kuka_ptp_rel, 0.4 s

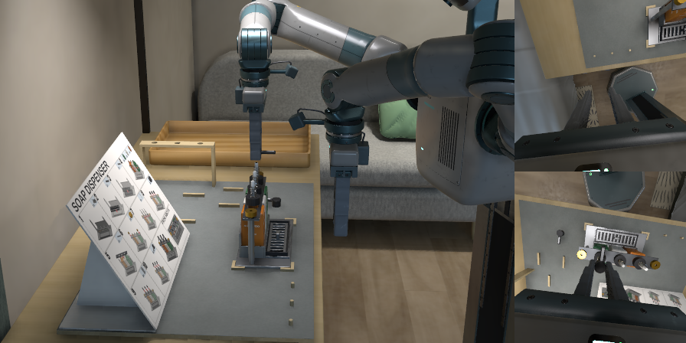R joints 115 50 -103 125 -74 86 93, 477 -235 1062, 0 0 -100, 34 94 0, 24. L joints 133 42 -123 131 -67 69 -124, 440 199 1068, 0 -1 -100, -35 -94 1, 40. Torso joints 702. Base. Camera 932 1351 1661, -26 -89 -37, -96 28 -1

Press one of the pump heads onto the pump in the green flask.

R: PTP_REL {A1 -0.32, A2 -0.10, A3 -0.07, A4 0.07, A5 -0.33, A6 -0.20, A7 0.16}
R: GRIP(0.0)
L: PTP_REL {A1 0.02, A2 0.05, A3 0.00, A4 0.00, A5 0.02, A6 0.04, A7 -0.05}
